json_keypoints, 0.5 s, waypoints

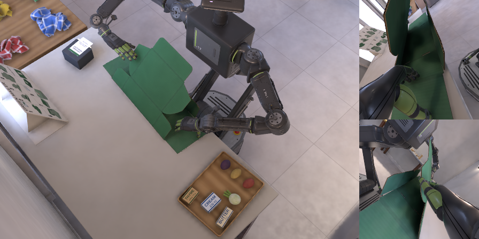R 327 -367 874, 9 38 -92, -17 92 36, 28, tips 55 104 74, 27 140 101, 4 154 102, -18 145 97, -40 123 85. L 360 159 796, 3 -1 -100, -23 97 -1, 88, tips 14 5 124, 21 -98 125, 4 -98 125, -13 -99 121, -28 -97 106. Base. Camera 1056 772 2506, -36 -35 -87, -71 70 1
{"right": {"points": [316.2, -412.6, 983.9, 331.5, -388.7, 864.9, 323.3, -344.9, 882.3], "thumb": [55.4, 104.1, 74.2], "index": [27.0, 140.2, 101.1], "middle": [4.3, 153.6, 101.8], "ring": [-17.7, 144.7, 97.4], "little": [-40.1, 122.5, 85.1]}, "left": {"points": [356.7, 160.1, 916.0, 347.7, 211.7, 795.3, 372.2, 106.6, 796.8], "thumb": [13.9, 4.8, 124.1], "index": [21.4, -98.3, 124.9], "middle": [4.1, -97.9, 125.0], "ring": [-12.5, -99.2, 121.4], "little": [-27.8, -97.5, 105.9]}, "base": [0.0, 0.0, 0.000]}

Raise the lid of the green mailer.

{"right": {"points": [371.7, -429.8, 1009.3, 376.7, -395.1, 892.0, 377.3, -351.6, 915.2], "thumb": [54.6, 104.4, 74.4], "index": [27.1, 144.8, 93.3], "middle": [4.4, 152.9, 101.8], "ring": [-17.8, 144.5, 97.5]}, "left": {"points": [356.3, 161.3, 898.2, 343.7, 217.6, 780.4, 367.0, 114.4, 776.2], "thumb": [13.9, 5.9, 124.1], "index": [21.2, -97.6, 125.8], "middle": [5.1, -93.3, 127.9], "ring": [-12.5, -99.2, 121.8], "little": [-28.0, -99.1, 105.6]}, "base": [0.1, 0.1, 0.000]}
